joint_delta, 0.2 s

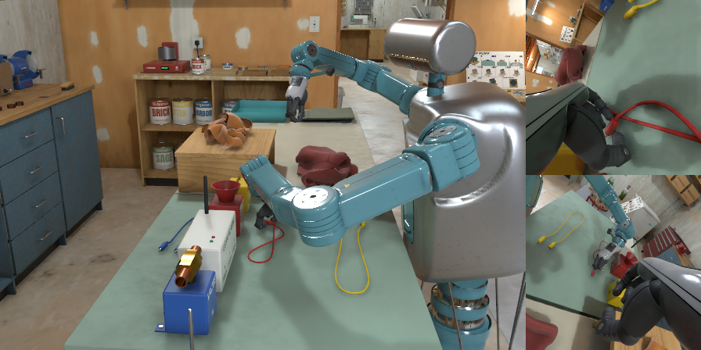R joints 121 62 -86 102 124 -76 -34, 481 -228 222, 0 0 -100, 21 98 0, 12, tips 17 27 106, 18 66 108, 6 43 74. L joints 81 34 -76 96 97 -58 -70, 519 47 -1, 31 -15 -94, 43 90 0, 13, tips 18 -27 106, 18 -67 107, 6 -43 75. Torso joints 199. Camera 262 1313 570, 20 -93 -32, -98 -21 0

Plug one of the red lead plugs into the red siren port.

R500500500500500500500501t500500500i500500500m500500499 L498496498499496503502501t500500500m500500500
